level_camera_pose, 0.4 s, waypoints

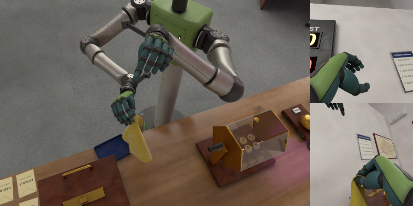R -39 712 412, 36 20 -91, -56 -73 -38, 0, tips 16 41 125, 22 52 126, 5 48 125, -12 47 122, -28 49 109. L -9 394 363, -30 19 -94, -26 93 27, 44, tips 15 -17 125, 21 -76 125, 4 -76 125, -13 -77 122, -27 -79 109. Camera 1094, 5 82 57, 100 -6 0
R490678353536520409444427462000t500500500i500500500m500500500r500500500l500500500 L498598341470519406474593527044t500500500i500500500m500500500r500500500l500500500

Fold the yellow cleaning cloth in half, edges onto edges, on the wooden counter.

R489677354550525417459423452000t506545472i495472485m500488493 Lt500500499
